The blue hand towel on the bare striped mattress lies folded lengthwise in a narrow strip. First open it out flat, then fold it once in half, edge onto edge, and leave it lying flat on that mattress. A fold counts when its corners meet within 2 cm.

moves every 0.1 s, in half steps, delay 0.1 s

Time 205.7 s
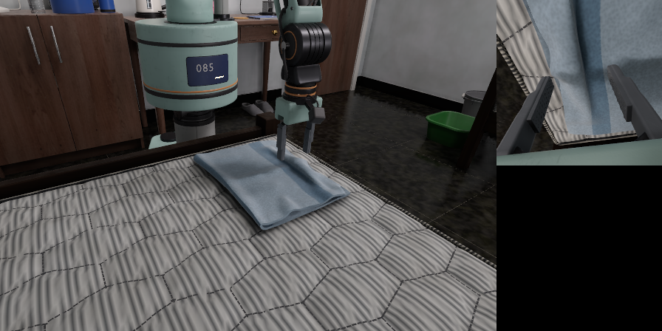C531 R525584408501600499414500449060e501440448

R450502607500498500500
R455502602500496502500
R463502584
R472502559
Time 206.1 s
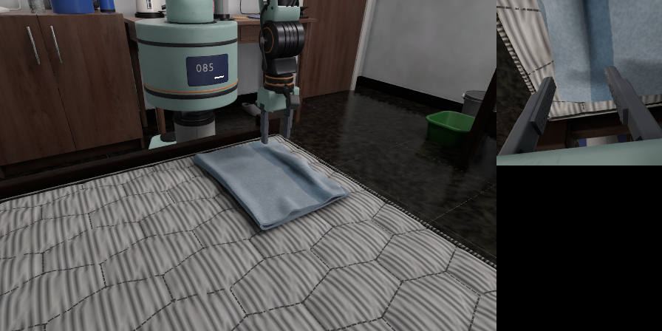C531 R518584425501600499415500447055e501434451

R485502532
R493500514
hold
hold
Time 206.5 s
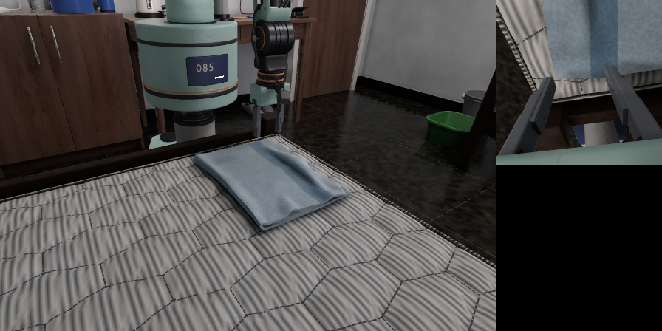C531 R514584433500600500415500447055e501433453

hold
R484508502495492505496
R466516503492484510494
R454524506489476515500
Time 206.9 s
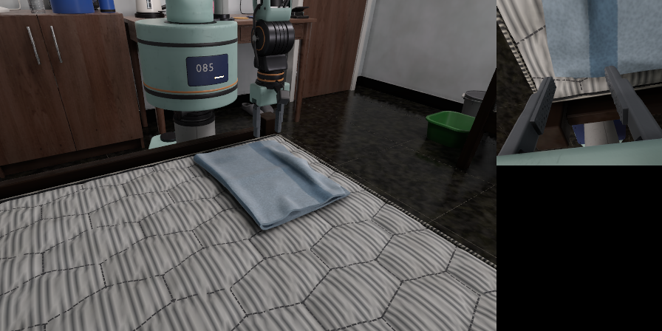C531 R512585433499600498417498444055e503433454

R456524504487476517500
R468526503490482512500
R484524502
R493518497
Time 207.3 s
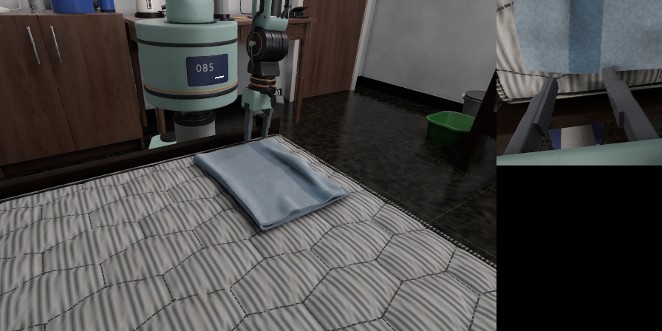C531 R506590434491599492425488435049e511438457

R503510493
R507502492502500498500
R505502493
R503508495505500495500
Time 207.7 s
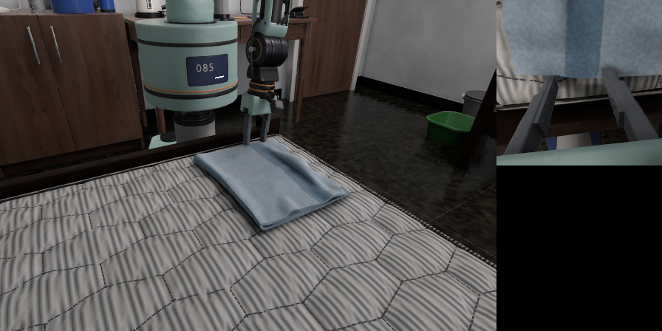C531 R506592433491599492426488434049e510439456

R502512498505500495506
R500510498505502495500
hold
hold
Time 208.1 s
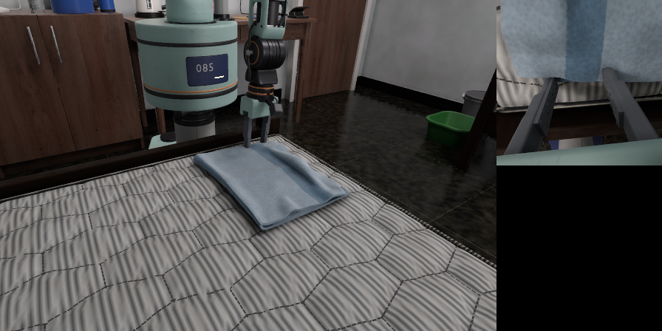C531 R506593432494600495425492434053e506440452

R502506502500500500508
R500504500
R500506500502502498510
R498504498502504498500
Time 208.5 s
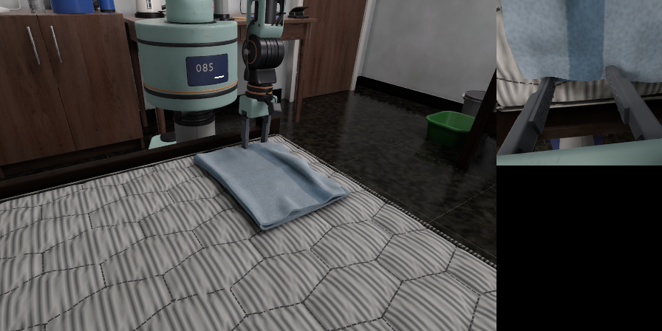C531 R505592432495600495425493435059e505439451

R496504499502504500511
R495502497500504500500
R496504499500504500511
R496504499500506500500
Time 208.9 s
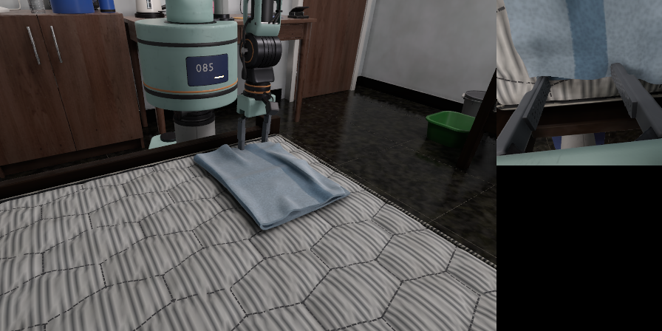C531 R504591431496600496423494436072e502438450

R496504499
R496504499502504500500
R493502497500504500500
R496502499500504500500
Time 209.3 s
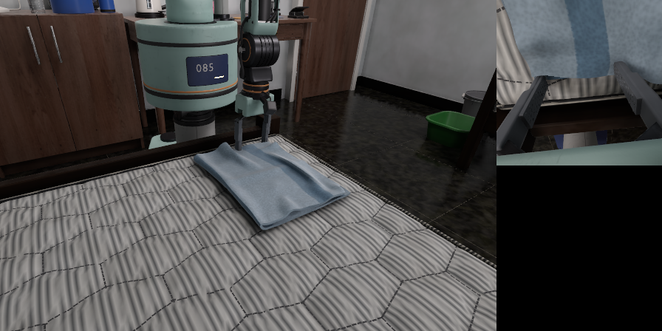C531 R504591431497600497422496438077e500438449

R496502499
hold
hold
R496482499
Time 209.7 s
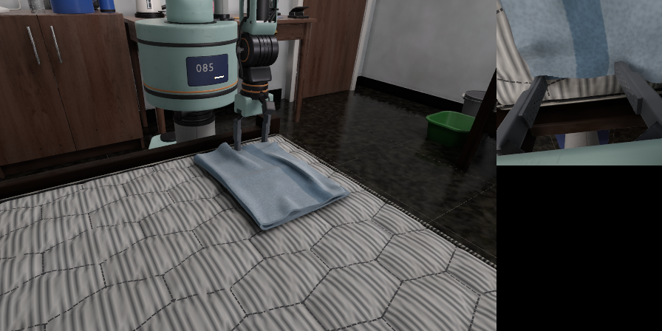C531 R504591431497600497421496439078e500438449

R490464494500502502490
R475458479500504500500
R459468462502508498479
R443484447502510498500
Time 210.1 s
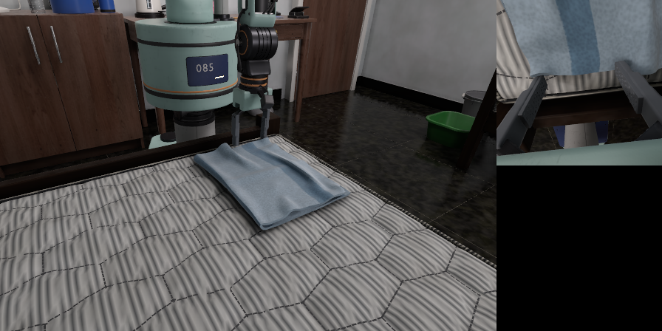C531 R501585428497600497420495440070e495432449

R440494442502510498493
R446500450502510498500
R458502460502508498500
R476502477
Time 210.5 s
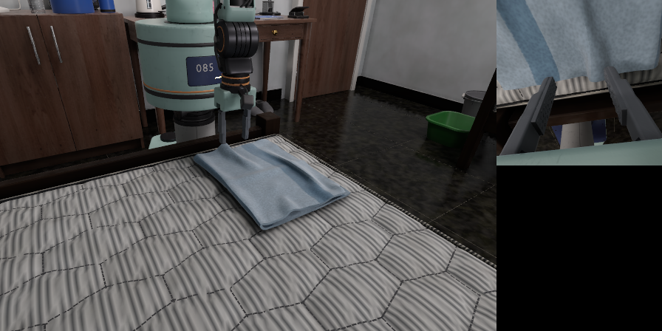C531 R491584419498600498416498446053e483433443

R490500490
hold
hold
hold
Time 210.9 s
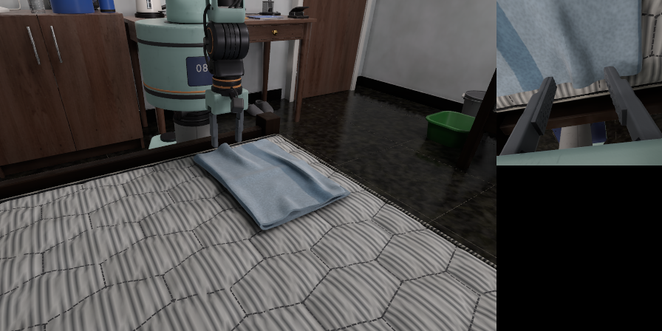C531 R489585417499600499416498446053e481433442

R500516500
R500532500
R500542500
R500538500
